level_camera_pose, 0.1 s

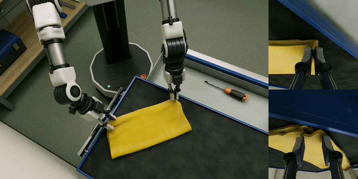R -134 769 280, 51 84 -15, 15 9 98, 30. L 124 764 385, 7 92 -39, 98 1 20, 4. Camera 1766, -5 88 48, 100 5 0
R466692320551584485515509598030 L531691346507592461598501520004

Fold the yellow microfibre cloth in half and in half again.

R467686320551584485515509598030 L531691346507592461598501520000
